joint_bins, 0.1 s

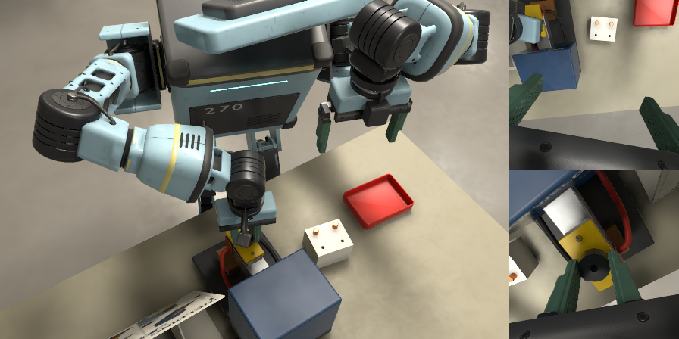R joints 143 21 -114 108 -68 70 79, 438 -63 173, 0 0 -100, -2 -100 0, 32. L joints 151 22 -84 76 -59 116 -117, 460 117 466, 0 0 -100, 0 100 0, 110. Torso joints 422. Base. Camera 966 -174 1091, -60 14 -79, 21 98 2

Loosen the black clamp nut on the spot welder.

122 129 132 128 123 131 89 51 126 129 127 130 128 127 128 255 130 128 128 128
